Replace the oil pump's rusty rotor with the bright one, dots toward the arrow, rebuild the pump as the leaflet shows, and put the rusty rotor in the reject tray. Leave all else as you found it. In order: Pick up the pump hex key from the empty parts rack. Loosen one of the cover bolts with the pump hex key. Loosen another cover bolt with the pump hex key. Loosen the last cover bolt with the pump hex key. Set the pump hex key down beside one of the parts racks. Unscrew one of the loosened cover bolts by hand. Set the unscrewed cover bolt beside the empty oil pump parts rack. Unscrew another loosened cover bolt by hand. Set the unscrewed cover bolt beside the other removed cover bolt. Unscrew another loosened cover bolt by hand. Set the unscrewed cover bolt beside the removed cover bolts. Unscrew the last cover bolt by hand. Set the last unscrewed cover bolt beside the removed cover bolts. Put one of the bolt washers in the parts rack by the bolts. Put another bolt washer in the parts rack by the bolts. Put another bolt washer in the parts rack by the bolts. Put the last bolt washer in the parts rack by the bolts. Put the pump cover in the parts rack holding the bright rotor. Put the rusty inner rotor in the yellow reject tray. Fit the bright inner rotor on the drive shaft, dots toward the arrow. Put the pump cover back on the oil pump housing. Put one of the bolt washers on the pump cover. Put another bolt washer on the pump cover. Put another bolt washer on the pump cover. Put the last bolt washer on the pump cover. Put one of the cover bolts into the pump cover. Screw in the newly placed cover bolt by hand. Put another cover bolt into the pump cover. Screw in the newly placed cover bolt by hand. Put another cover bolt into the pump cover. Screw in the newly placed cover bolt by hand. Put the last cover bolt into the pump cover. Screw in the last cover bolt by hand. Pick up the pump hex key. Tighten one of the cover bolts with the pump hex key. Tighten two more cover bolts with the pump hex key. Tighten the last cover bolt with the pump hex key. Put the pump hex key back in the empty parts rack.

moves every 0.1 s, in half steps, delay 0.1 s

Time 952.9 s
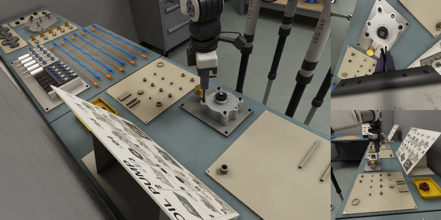C545 R517604375500600502502502400005e491554461

R500496498502500500500
hold
R500500500
hold
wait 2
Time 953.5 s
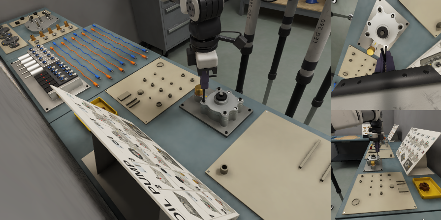C545 R517603375500600503502503400005e491553460

hold
hold
hold
hold
hold
hold
hold
hold
R500500502
hold
hold
hold
hold
hold
hold
hold
R500500498
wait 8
R502502500
R502504500
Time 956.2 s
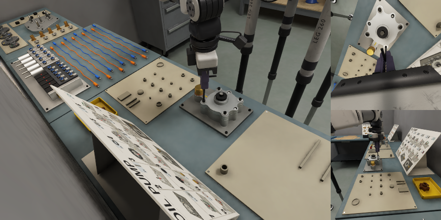C545 R517603375500600503502502400005e491553460

R500506500
hold
R500502500
R500502500
hold
R500504500
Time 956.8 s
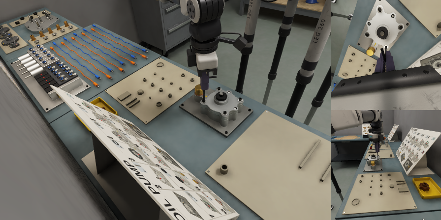C545 R517604375500600502502502400005e491554460

hold
hold
hold
R500500500
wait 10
R500502500
R500504500
hold
R500506500500504500500
R500504500500510500500
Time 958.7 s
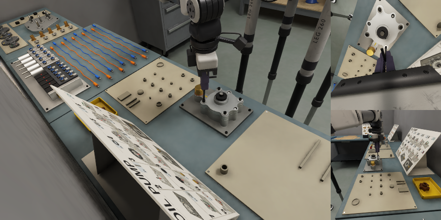C545 R517604375500600502501502400005e491554460

R500504500500514500500
R500504500500516500500
R500504500500518500500
R500504500500518500500
